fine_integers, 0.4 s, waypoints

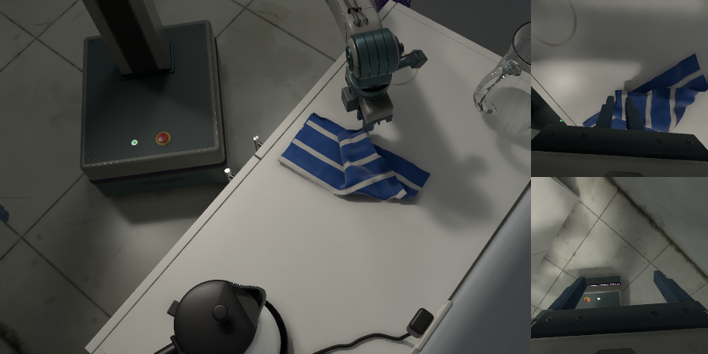R 600 -240 749, 0 0 -100, 0 -100 0, 110. L 551 571 852, 0 0 -100, 98 19 0, 18. Camera 1101 413 1839, -42 -4 -91, 10 99 -9
59958,-23953,74902,31395,-1,-32,11000,55093,57104,85208,-20038,-24178,-64,1781

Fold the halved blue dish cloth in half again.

59966,-23952,74891,31405,-1,-16,11000,54735,56456,81586,-18507,-25369,-41,1781
